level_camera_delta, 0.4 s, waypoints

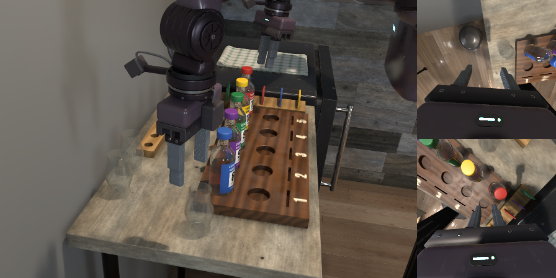R 164 364 1079, -12 99 -7, -49 0 87, 24. L -14 357 555, 0 100 0, 45 0 89, 66. Base. Camera 1414, 2 49 87, 100 -4 0

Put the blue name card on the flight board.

R544514556506451494500
